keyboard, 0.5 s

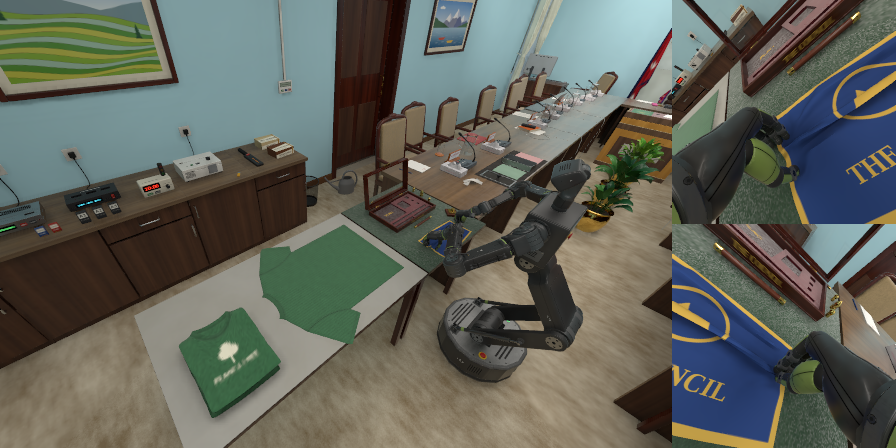R 859 1132 1469, -1 100 1, -66 -1 75, 0, tips 14 42 125, 23 52 126, 6 49 126, -13 47 122, -28 49 109. L 627 1132 1256, 0 100 1, 66 1 -75, 42, tips 15 -14 124, 21 -72 125, 4 -71 125, -13 -71 122, -28 -76 110. Base. Camera 1147, 2 62 79, 100 -4 0

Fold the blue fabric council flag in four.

L> a1 w1 x11 index 0 8 0 middle 0 8 0 ring 0 8 0 little 0 6 0
